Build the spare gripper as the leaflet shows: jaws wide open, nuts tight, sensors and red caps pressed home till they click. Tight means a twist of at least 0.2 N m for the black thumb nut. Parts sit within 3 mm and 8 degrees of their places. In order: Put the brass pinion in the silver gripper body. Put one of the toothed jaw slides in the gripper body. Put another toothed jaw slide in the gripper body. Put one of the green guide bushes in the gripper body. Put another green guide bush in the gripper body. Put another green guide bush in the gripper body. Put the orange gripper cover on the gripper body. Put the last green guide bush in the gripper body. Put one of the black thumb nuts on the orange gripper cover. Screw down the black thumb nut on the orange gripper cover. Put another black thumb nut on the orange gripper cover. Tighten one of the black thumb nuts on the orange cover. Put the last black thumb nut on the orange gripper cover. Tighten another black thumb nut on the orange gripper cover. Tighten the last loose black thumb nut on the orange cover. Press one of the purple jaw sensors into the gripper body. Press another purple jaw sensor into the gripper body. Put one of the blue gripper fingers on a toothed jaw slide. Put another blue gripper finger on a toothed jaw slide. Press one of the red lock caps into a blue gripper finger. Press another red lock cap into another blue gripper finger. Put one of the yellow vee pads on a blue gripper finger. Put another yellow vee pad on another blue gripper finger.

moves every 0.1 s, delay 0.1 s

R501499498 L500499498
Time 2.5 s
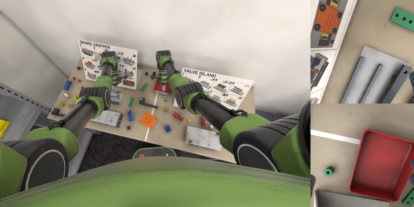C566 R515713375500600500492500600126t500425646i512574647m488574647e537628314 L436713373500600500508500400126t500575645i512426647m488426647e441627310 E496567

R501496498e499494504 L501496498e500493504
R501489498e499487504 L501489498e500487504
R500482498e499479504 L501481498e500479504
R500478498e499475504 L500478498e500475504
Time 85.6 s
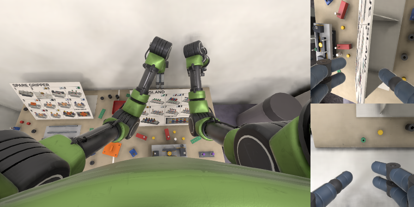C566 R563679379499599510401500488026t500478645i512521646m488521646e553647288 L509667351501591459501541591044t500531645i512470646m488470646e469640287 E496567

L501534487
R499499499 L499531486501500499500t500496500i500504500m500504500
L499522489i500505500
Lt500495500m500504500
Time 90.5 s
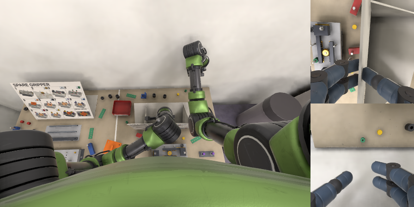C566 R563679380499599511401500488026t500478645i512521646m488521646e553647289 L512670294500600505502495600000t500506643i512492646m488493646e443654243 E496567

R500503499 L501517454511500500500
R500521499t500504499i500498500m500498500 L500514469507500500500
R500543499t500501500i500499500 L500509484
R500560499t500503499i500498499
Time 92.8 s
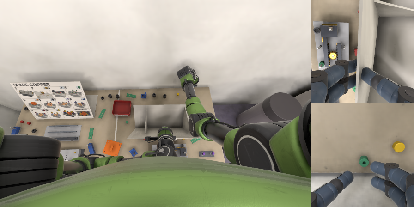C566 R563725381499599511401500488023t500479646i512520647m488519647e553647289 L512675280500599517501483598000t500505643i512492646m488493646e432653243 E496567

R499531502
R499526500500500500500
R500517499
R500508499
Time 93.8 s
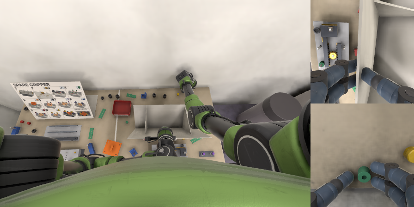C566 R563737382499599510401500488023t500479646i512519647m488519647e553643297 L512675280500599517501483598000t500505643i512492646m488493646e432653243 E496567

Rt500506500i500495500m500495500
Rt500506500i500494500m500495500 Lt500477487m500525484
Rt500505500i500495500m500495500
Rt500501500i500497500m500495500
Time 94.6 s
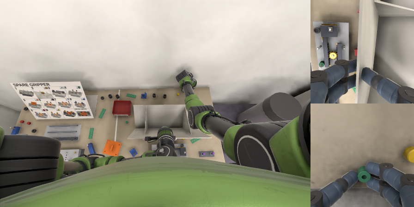C566 R563737382498599510401500488008t500487645i512513647m488512647e553643297 L512675280500599517501483598000t500506643i512492646m488493646e432653243 E496567

Rm500492497
Rm500491497
Rt500507497i500492497m500494498
R500491499
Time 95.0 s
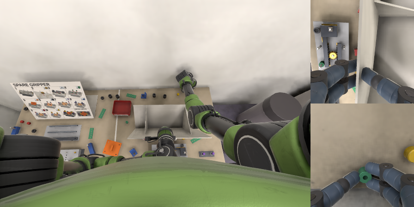C566 R563737382499599510401500488006t500489644i512513646m488512646e553643297 L512675280500599517501483598000t500506643i512492646m488493646e432653243 E496567

R500478499 Lt500478488i500525486m500526484
R500459499
R500441499
R500428499t500509497m500493497
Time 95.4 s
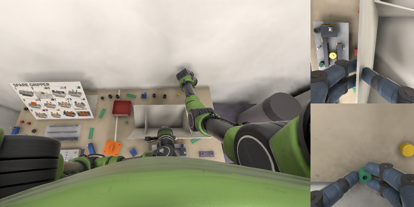C566 R563731382499599510401500488007t500488645i512512646m488512646e553645293 L512675280500599517501483599000t500506643i512492646m488493646e432653243 E496567

R500423499t500510496i500490496m500492496
R500421499t500511496m500491497
R499421499i500489496
R499425499
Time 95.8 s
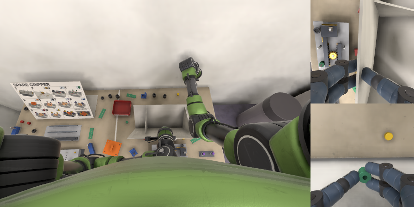C566 R563705382499599511401500488006t500489645i512512646m488511646e553648288 L512675280500599517501483598000t500506643i512492646m488493646e432653243 E496567

R499432499m500491496
R500449499 L499499509498500501500
R500470499 L499492524494500500500
L499488538490500500500
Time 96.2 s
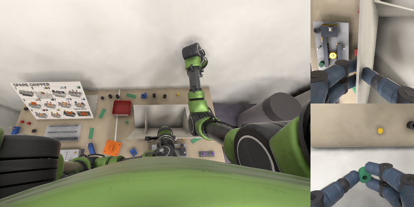C566 R563681382498599511401500488006t500489645i512512646m488511646e553647290 L512675281500599517502483599000t500506643i512492646m488493646e432653243 E496567

L499486547488500500500
L498488550488500500500
L498490551488500500500
L498493550489500500500
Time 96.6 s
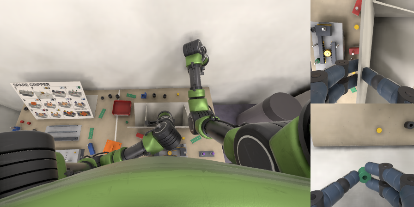C566 R563679382499599510401500488006t500489645i512512646m488511646e553646291 L512670295500600503502497600000t500506644i512492646m488493646e442654243 E496567

L497495550489500499500
L497497549489500499500
L497499549489500499500
L497503549489500500500
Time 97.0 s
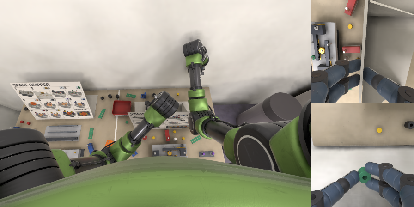C566 R563679382499599510401500488006t500489645i512512646m488511646e553646291 L511669312501599488502512599000t500507644i512493646m488493645e454654251 E496567

L497506550489500500500
L498509549489500499500
L498512548489500499500
L498513542491500499500
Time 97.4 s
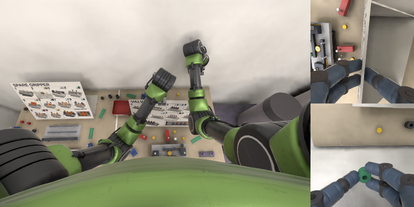C566 R563679382499599510401500488006t500489645i512512646m488511646e553646290 L511671330501596474502526596000t500507644i512493646m488494645e462650265 E496567

L497512533493500499500
L498511526494500499500
L498510522495500500500
L498508517496500500500t500487494i500512494m500513493
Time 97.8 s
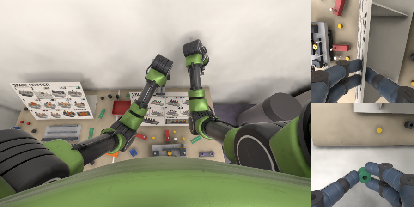C566 R563679381499599510401500488006t500489645i512512646m488511646e553646290 L510676342501593463502537593000t500507644i512493646m488494645e466646277 E496567

L499505509t500499500i500501500m500500501
L499502503t500501500i500499500m500498500
Lt500502500i500497500m500497500
Lt500504499i500497499m500497499
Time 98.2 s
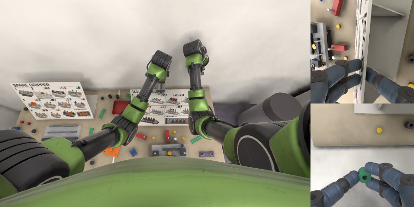C566 R563679381498599510401500488006t500489645i512512646m488511646e553646290 L510678347501591459502541591001t500509645i512491646m488491646e467644281 E496567

Lt500509500i500492500m500492500
Lt500517500i500483500m500483500
Lt500516501i500484501m500484501
Lm500488501
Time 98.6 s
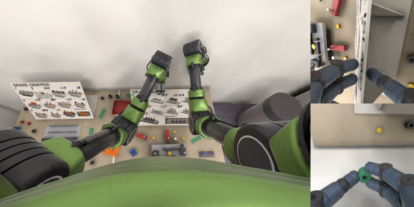C566 R563679381498599510401500488006t500489645i512512646m488511646e553646290 L510678347501591459502540591016t500517645i512484646m488484646e467644281 E496567

Lt500505500
hold
Lt500501500
L499493501t500502500i500498500m500498500
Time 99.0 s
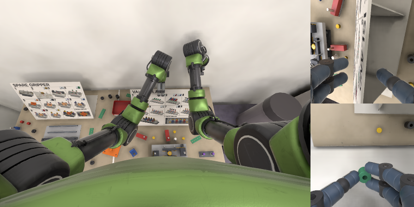C566 R563679381498599510401500488006t500489645i512512646m488511646e553646290 L510678347501591460502540591039t500529645i512473647m488473647e467644281 E496567

L499483506
L499473511t500503500i500497500m500497500
L499468513
L499472511i500498500m500498500
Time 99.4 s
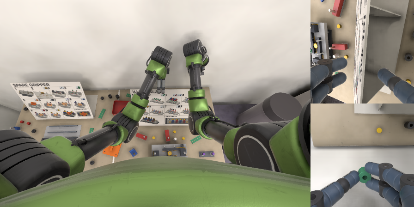C566 R563679381499599510401500488006t500489645i512512646m488511646e553646290 L510672350501592460502540592043t500531645i512471647m488471647e468642284 E496567

hold
L499493501
hold
hold
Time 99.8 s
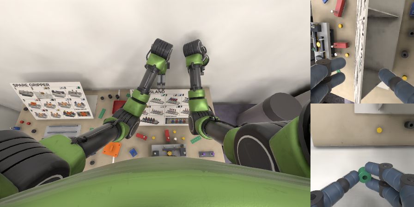C566 R563679381498599510401500488006t500489645i512512646m488511646e553646290 L510667352501591460502540591045t500532645i512469647m488469647e470640287 E496567

hold
hold
L485485491502496501500m500501500
L470472482505493503500t500496499i500503499m500504499
L451473470508490503500t500497500i500503500m500503500
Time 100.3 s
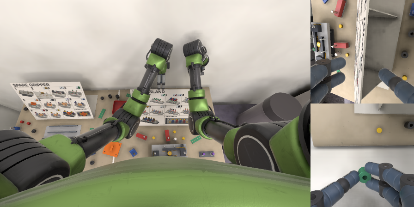C566 R563679381498599510401500488006t500489645i512512646m488511646e553646290 L509666352501592460501540592045t500532645i512469647m488469647e469640287 E496567

L439485462509489503500t500494499i500505499m500505499
L432495458510489503500t500498501i500502501m500502501
L430498457510489503500t500495499i500504499m500504499
L430499457508489503500t500487497i500510498m500511498
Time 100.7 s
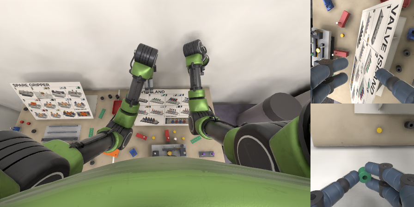C566 R563679381498599510401500488006t500489645i512512646m488511646e553646290 L490659341503596471488529595036t500527645i512473646m488474646e460648275 E496567

L430500457506489504500t500499500i500501500m500501500
L430501458504489505500t500496500i500504500m500504500
L434506460502489505500t500502502i500500501m500500501
L448526468503489505500t500498500
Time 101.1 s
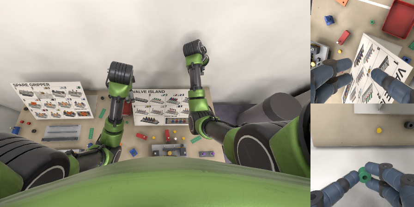C566 R563679382498599510401500488006t500489645i512512646m488511646e553646291 L466659327503598480475520595026t500521644i512477646m488478646e450653256 E496567

L465549477504489504500t500492498i500506499m500506499
L481567486506489503500t500499500i500500501m500500501
L492575493507489503500t500495499i500504499m500504499
L498579496508488502500t500504502i500499501m500499501
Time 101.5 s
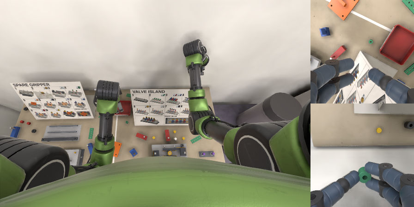C566 R563678382499599510401500488006t500489645i512512646m488511646e553646291 L452676319501599486460514590019t500517644i512481646m488481646e444653231 E496567

L500580498508489502500
L500580497508489501500i500499501m500498501
L500579497508489501500
L500572497507490501500
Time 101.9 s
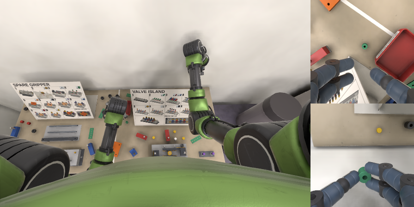C566 R563679382499599510401500488006t500489645i512512646m488511646e553646291 L451704318500600494447505585022t500520646i512480647m488481647e441651222 E496567

L500561498506493501500
L501539498504496500500
hold
hold
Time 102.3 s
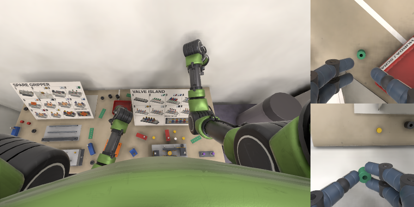C566 R563679382499599510401500488006t500489645i512512646m488511646e553646291 L451722318500600499440500580023t500520646i512480647m488481647e440651222 E496567

hold
hold
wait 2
L500500500
Rt500510496i500489495m500492497
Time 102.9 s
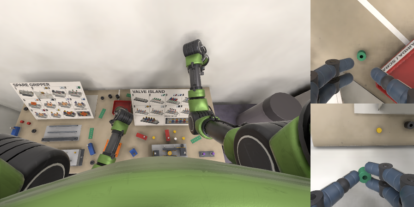C566 R563679382499599510401500488006t500489645i512512646m488511646e553646291 L451723318500600500440500580023t500520646i512480647m488481647e440651222 E496567

hold
hold
L499510498
Rt500507498i500492497m500495498 L497520496500499500500
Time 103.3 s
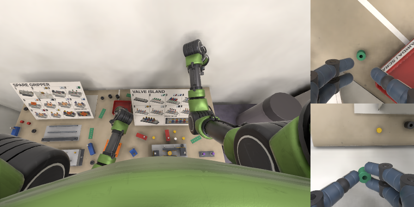C566 R563679382499599510401500488006t500488645i512512646m488511646e553646291 L451724318500600500440500580023t500520646i512480647m488481647e440651222 E496567

L497529496
L499531498
Rt500508497 L500526499500500500500
L500518499
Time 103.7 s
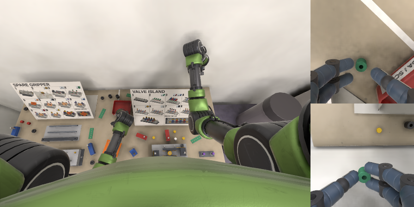C566 R563679382499599510401500488007t500488646i512512646m488511646e553646291 L451734318500600500439500580023t500520646i512480647m488481647e441652223 E496567

L500509499
L500504499
hold
hold
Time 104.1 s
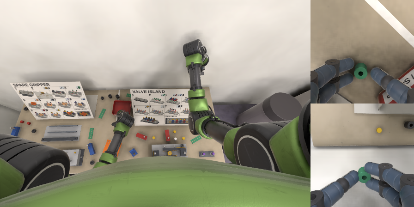C566 R563679382499599510401500488006t500488646i512512646m488511646e553646291 L451737318500600500440500580022t500520646i512480647m488481647e441652225 E496567

Lt500496500i500504500m500505500
Lt500495500i500505500
Lt500495500i500505500m500506500
Lt500495500i500505500m500506500
Lt500495500i500505500m500506500
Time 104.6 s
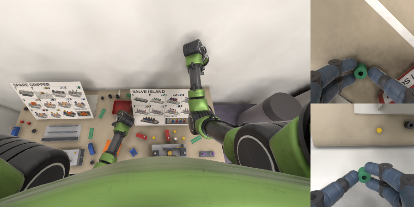C566 R563679382499599510401500488006t500488646i512512646m488511646e553646291 L451737318500600500440500580014t500516646i512484647m488485647e441652225 E496567

Lt500495500i500505500m500506500
Lt500498499i500502499m500501499
Lt500494497i500505498m500504498
Lt500489495i500508496m500507496
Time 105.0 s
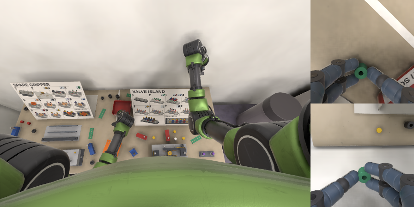C566 R563679382499599510401500488006t500488646i512512646m488511646e553646291 L451737318500600500440500580009t500514646i512487647m488489647e441652225 E496567

Lt500486494i500511496m500510496
Lt500488495
Lt500493497i500507497m500506498
R500497499502502500500 L500498499
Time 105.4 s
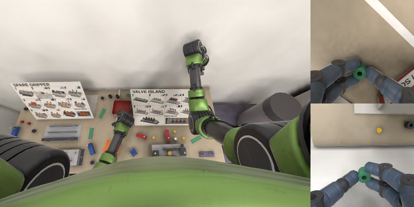C566 R563679382499599510401500488006t500488646i512512646m488511646e553646291 L451737317500600500440500580006t500512645i512487647m488490646e441652225 E496567

R500486498509513502500 L500487499
R499474496518525504500 L500473499
R496470493528530507500 L500454499
R492473490534529509500 L500441499
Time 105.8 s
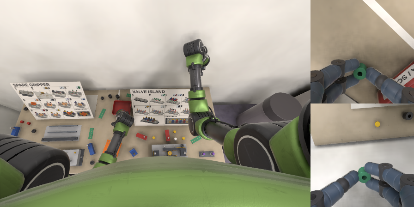C566 R563673381499597524400497506006t500488646i512512646m488511646e553648286 L451732317500600500439500580006t500512645i512487646m488490646e441651222 E496567

R487480486537526512500t500510496 L500439499t500492497i500508497m500507497
R482486484537523515500t500511495i500491496m500494497 L500445499t500491496i500509497m500508497
R475492482532524521500t500509496i500492497m500495498 L500464499t500489495i500510496m500509496
R470496481524526528500t500510495i500491496m500493497 L500482499
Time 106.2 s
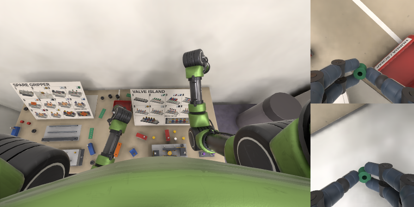C566 R559667379499581559407478529006t500488645i512512646m488511646e554652273 L451714318500600500440500580006t500512645i512488646m488490646e440651220 E496567

R466498479516526535500t500507497i500492497m500495498
R464499478510525539500t500508497m500494498
R464498477505524541500t500509497i500491497
R464498477501523542500t500510496i500490496m500492498
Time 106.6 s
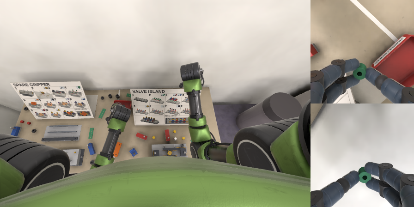C566 R546665372493562578441434547006t500488645i512512646m488511646e555654258 L451709318500600500440500580005t500511644i512488646m488490646e440651220 E496567

R464497477497522543500t500511495m500492497
R463497477494522543500
R463497478490521542500i500489496
R463498478488521542500
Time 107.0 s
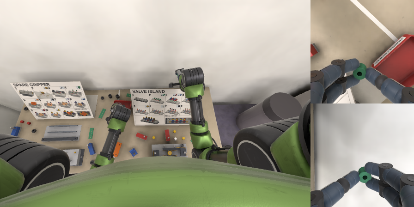C566 R534664365486558580487419557006t500489645i512512646m488511646e556654254 L451709318500600500440500580005t500511644i512488646m488490646e440651220 E496567

R464498479485521541500
R464497479482522539500
R464496480478523536500
R464496479475524533500
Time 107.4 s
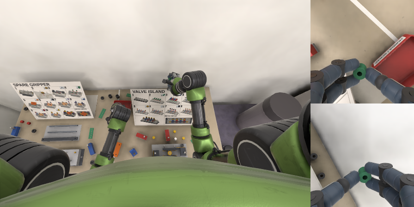C566 R521664358478563575541436565006t500489645i512512646m488511646e557654251 L451709318500600500440500580005t500511644i512488646m488490646e440651220 E496567

R464496480471525528500
R465496482468526523500
R469496485464525513500
R473497488461524504500
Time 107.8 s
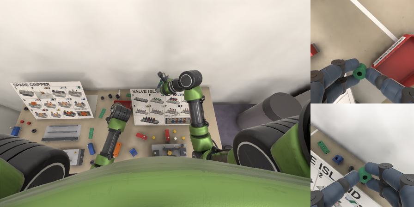C566 R509663351475577559576479561006t500489645i512512646m488511646e556654254 L451709318500600500440500580005t500511644i512488646m488490646e440651220 E496567

R474496489460524497500
R474496489462526493500
R471496486466530491500
R471497484472531491500
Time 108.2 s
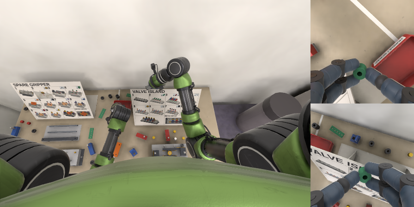C566 R499663346487596524592503539006t500489645i512512646m488511646e550653270 L451709318500600500440500580005t500511644i512488646m488490646e440651220 E496567

R478497487483523493500
R489498492492513497500
Lt500490496i500511495
hold
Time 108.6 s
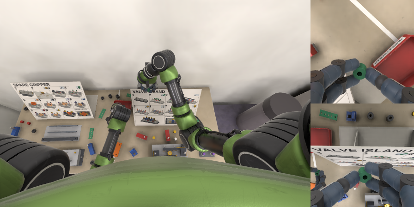C566 R492662341500600500600500509005t500489645i512512646m488511646e544650277 L451709318500600500440500580005t500511644i512488646m488490646e440651220 E496567

hold
hold
hold
hold
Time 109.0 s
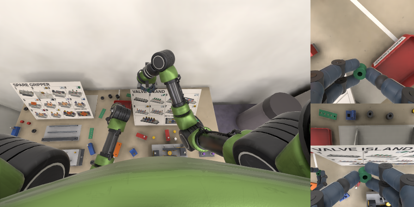C566 R492662341500600500600500509005t500489645i512512646m488511646e544650277 L451709318500600500440500580005t500512644i512488646m488490646e440651220 E496567

R501500498
hold
hold
hold
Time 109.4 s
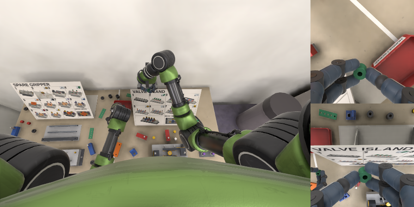C566 R492662341500600500600500509005t500489645i512512646m488511646e544650277 L451709318500600500440500580005t500512644i512488646m488490646e440651220 E496567

hold
B494499499
B483497498
B471494498
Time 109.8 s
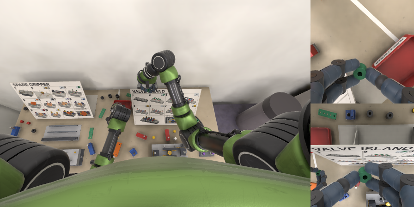C567 R492663340500600500600500509005t500489645i512512646m488511646e545650274 L451710316500600499440501580005t500512644i512488646m488490646e441651217 E496567

B461492497
B451491495
R503498496 B444490495
Rt500510496i500489495m500491496 B440489495
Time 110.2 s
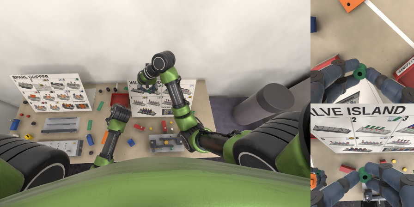C567 R492662340500600500600500509005t500489645i512512646m488511646e543651278 L451709316500600500440500580005t500512644i512488646m488490646e439650221 E496567

B438488494
B437488494
B439489494
B444490495
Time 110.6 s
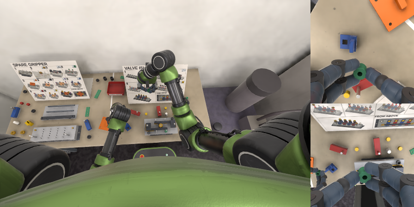C566 R492662341500600500600500509005t500489645i512511646m488511646e543650280 L451709318500600500440500580005t500512644i512488646m488490646e439651223 E496567

B451490496
B459492496
B469494497
B481496498
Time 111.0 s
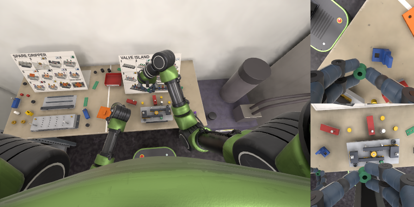C566 R492662342499600501600501509005t500489645i512511646m488511646e543650281 L450709319500600500440500580005t500512644i512488646m488490646e439651224 E496567

B492498499
hold
hold
hold
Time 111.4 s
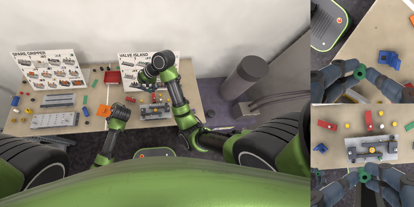C566 R492662342500600500600500509005t500489645i512511646m488511646e544650277 L451709318500600500440500580005t500512644i512488646m488490646e440651220 E496567

hold
hold
R503521500499495499500
R504545505498490499500
